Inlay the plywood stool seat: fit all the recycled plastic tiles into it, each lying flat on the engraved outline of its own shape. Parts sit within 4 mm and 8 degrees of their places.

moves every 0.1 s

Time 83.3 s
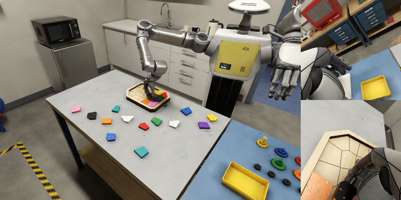C536 R504661486509599486441517579033t514525634i526575635m507575635r489546560e495570545 L612578374500600500542501591104t509510633i525388635m507387635r489387631e711547393

R503500501500500499500t500514497
Rt500514497
Rt500514497
Rt500514497
Rt500514497
R501500500t499514497
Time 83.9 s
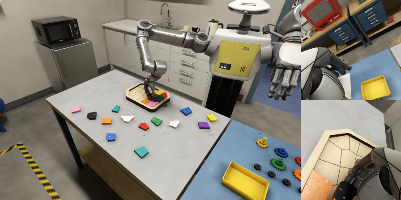C536 R504661486510599486441517579033t514525634i526575635m507575635r489546560e495570545 L612578374500600500542501591104t509510633i525388635m507387635r489387631e711547393

Rt499514497
Rt499514497
Rt499514497
Rt499514497
Rt499514497
R502500499504499504500t499514497
R504501497510497510500t499514497
R504502497509497510500t499514497
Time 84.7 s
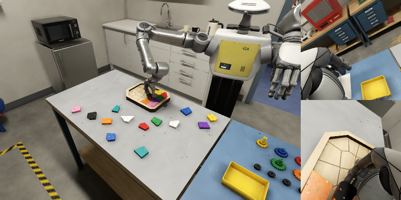C536 R504661485504600492439508579033t514525634i526575635m507575635r489546560e493572540 L612578374500600499542501591104t509510633i525388635m507387635r489387631e711547393

R502503498t499514497
R501504501501500501500t499514497
R501505502t499514497
R501504501t499514497
R501502499t499514497
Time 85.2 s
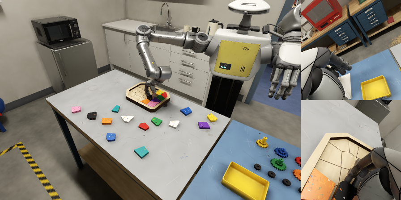C536 R504664485500600496438503578033t514525634i526575635m507575635r489546560e493575536 L612578374500600499542501591104t509510633i525388635m507387635r489387631e711547393

R501500498t499514497
R501500496t499514497
Rt499514497
R501500498t498514497
Rt498514497
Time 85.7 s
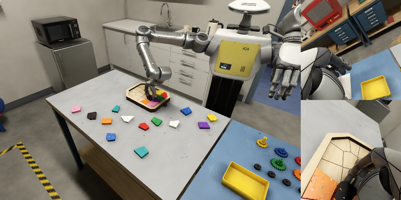C536 R504664484500600496438503578033t514525634i526575635m507575635r489546560e493575535 L612578374500600500542501591104t509510633i525388635m507387635r489387631e711547393

Rt498514497
Rt498513497i499493498m500495498
Rt499506499i500497499m500498499
Rt500499500i500501500m500501500
hold
Rt500499500
Rt500499500i500501500m500501500
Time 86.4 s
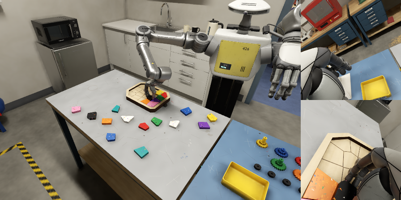C536 R504664484500600496438503578036t514524634i526577636m507576635r489546560e493575535 L612578374500600500542501591104t509510633i525388635m507387635r489387631e711547393

R502499500t500497500i500502500m500502500
Ri500502500m500502500
Rt499496500
hold
hold
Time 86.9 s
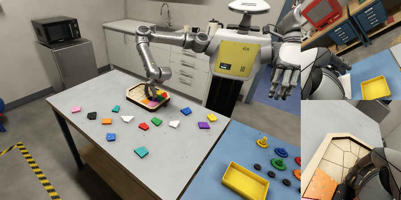C536 R504664484500600496438503578042t514521634i526579636m507578635r489546560e493576535 L612578374500600500542501591104t509510633i525388635m507387635r489387631e711547393

R501499500
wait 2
R501492499
R502482496
R505482480501497501500t500501500r500498504
R508490460501494501500t500502500m500501500r500499506
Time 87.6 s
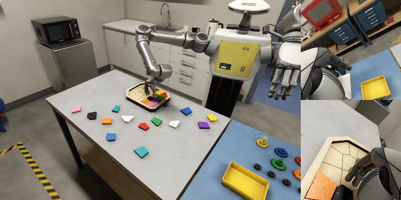C536 R504660482500600496437503578042t514520634i526579636m507579635r489546560e493574533 L612578374500600500542501591104t509510633i525388635m507387635r489387631e711547393

R511497443502493501500r500499507
R514500436502492501500t500500501i500501500m500502500r500499506e507506432
R515500433501491501500t499496500i500505500m500505500r500499505e514493428
R515498432501491501500t499492500i500508500m500508500r500499503e520487429
R512500440501492501500t498490500i500510500m500510500e521492440
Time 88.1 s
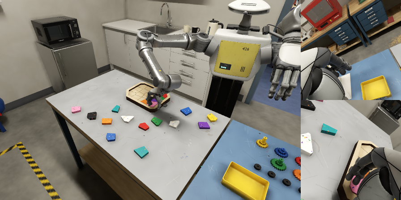C536 R510659451499600500427500568046t513520634i526582636m507582635r489544570e498575499 L612578373500600500542500591104t509510633i525388635m507387635r489387631e711547393

R508505450500493501500t499491500i500509500m500509500
R505512467500495501500r500500501
R502516483499497500500
R501513495
hold
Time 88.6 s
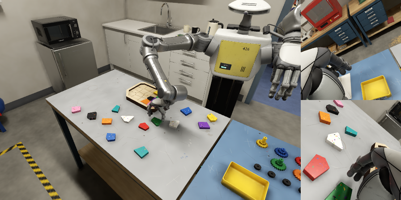C536 R513665431499600501421498561067t512510634i526592636m507593635r489544572e504578485 L612578373500600500542501591104t509510633i525388635m507387635r489387631e711547393

hold
hold
hold
hold
R500499501
R500499502
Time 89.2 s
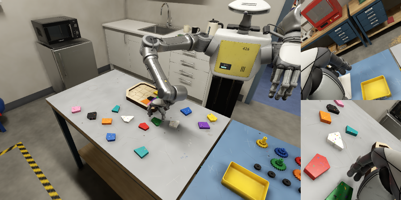C536 R513665431499600501421498561067t512510634i526592636m507593635r489544572e503578485 L613578374500600500542501591104t509510633i525388635m507387635r489387631e711547393

hold
hold
hold
R501508501500499501500
R501515501
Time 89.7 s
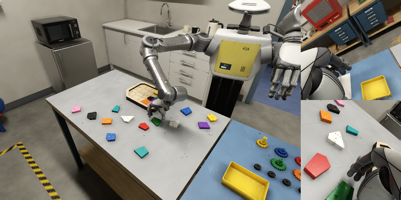C536 R513666432498600500421498561067t512510634i526592636m507593635r489544572e503579485 L613578374500600500542501591104t509510633i525388635m507387635r489387631e711547393

R501515501500499500500
R501510501
hold
hold
hold
hold
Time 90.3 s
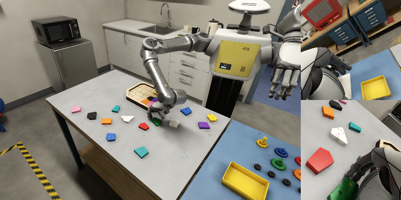C536 R513671432498600501420498560067t512510634i526592636m507593635r489544572e504582484 L613578374500600500542501591104t509510633i525388635m507387635r489387631e711547393

Rt500503500i500499500m500498500
Rt501506500i500496500m500495500
hold
Rt501505500i500495500m500495500
Rt501504500i500495500m500495500
Rt500499500i500495500m499500500
Rt500503500i499499500m500499500r500500499
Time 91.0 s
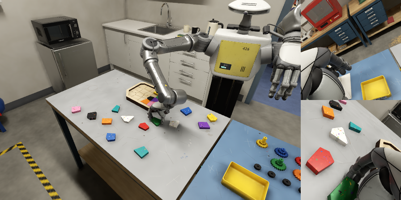C536 R513671432498600501420498560057t513514634i526587636m507587635r489544572e504582484 L613578374500600500542501591104t509510633i525388635m507387635r489387631e711547393

Rt501510499i499498499m500497499r500500497
Rt501516498i499495499m500493499
Rt501515498r500500497
Rt501515498i500492499m500492498r500500497
Rt501514498r500500497
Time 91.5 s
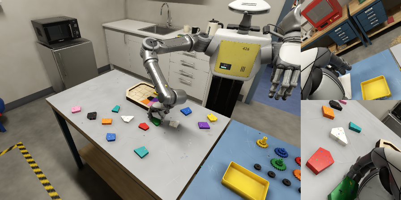C536 R513671432498600501420498560055t513516634i525587635m507587635r489544568e504582484 L613578374500600500542501591104t509510633i525388635m507387635r489387631e711547393

R501498501t501514498r500500497
R500492501t501515498i499492500m500492499r500501497
R500484502500499500500t501515498r500501497
R498474507500495500500t501515498r500501497
R495469515499488501500t501515498r500501497
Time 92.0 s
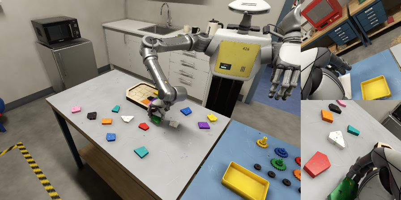C536 R513667432498600501419498559054t513516634i526586636m507586635r489545563e503578486 L612578373500600500542500591104t509510633i525388635m507387635r489387631e711547393

R489472530498476501500t501515498
R483481544498466502500t501515498r500501499
R477490552499461503500t501515498r500501499
R475496553499459503500t501515498
R476500553499459503500t501515498
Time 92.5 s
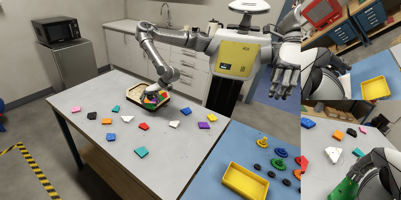C536 R502657454495600496400496501054t513516634i526586636m507586635r489546560e495565521 L613578374499600500542501591104t509510633i525388635m507387635r489387631e711547393

R479501552499459504500t501515498
R480500550499460504500t501515498
R480498547499462505500t501515498
R482499541499467504500t501515498
R484501534499473503500t501515498i500493499
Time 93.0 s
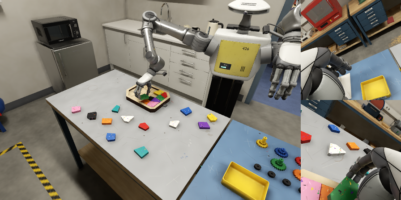C536 R491658478492599491424488436054t513516634i526586636m507586635r489546560e505559569 L613578374500600500542501591104t509510633i525388635m507387635r489387631e711547393

R489504521499483502500t501515498
R493506511499491501500t501515498
R497505505t501515498
Rt501515498
Rt501515498
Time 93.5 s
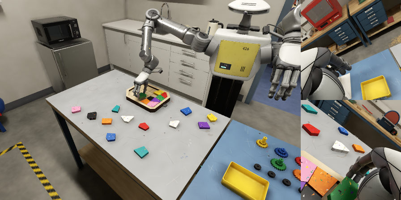C536 R488660484492599489436486424054t513516634i526586635m507586635r489546560e509558577 L612578373500600500542500591104t509510633i525388635m507387635r489387631e711547393

Rt501515498
Rt501515498
Rt501515498m499492498
R501499499t501515498
R502499499t501515498
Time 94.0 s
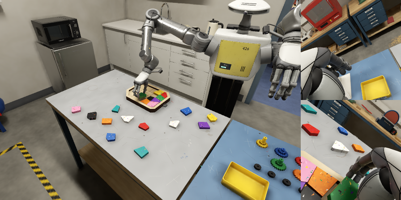C536 R488660484492599489436486424054t513516634i526586635m507586635r489546560e509558576 L612578374500600500542501591104t509510633i525388635m507387635r489387631e711547393

Rt501515498
Rt501515499
Rt501515499
Rt501516498m499493499
R501500501t501516498
